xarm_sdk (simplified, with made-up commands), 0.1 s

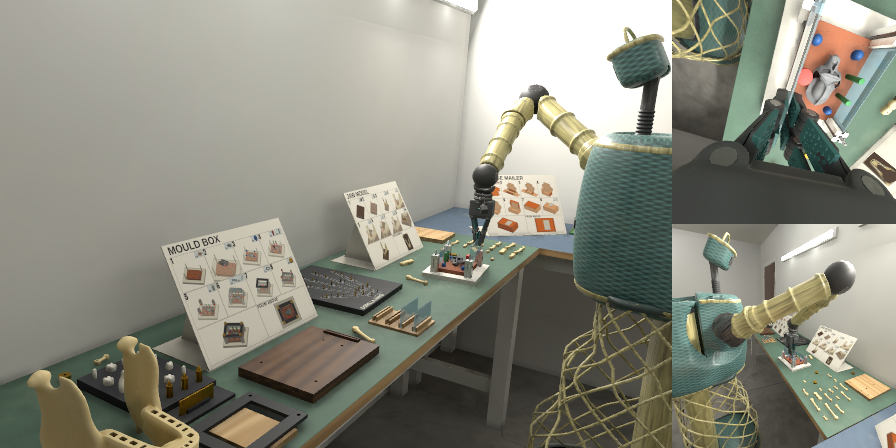R 506 -157 986, 0 0 -100, 100 -7 0, 3. Base. Camera 244 1921 1487, 36 -91 -22, -93 -37 4
arm.set_servo_cartesian([505.8, -156.9, 985.8, 179.9, 0.1, 85.8])
arm.set_gripper_position(25)
base.move(0.0, 0.0, 0.0)

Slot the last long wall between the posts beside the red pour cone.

arm.set_servo_cartesian([505.7, -156.5, 983.4, 179.9, 0.1, 85.8])
arm.set_gripper_position(0)
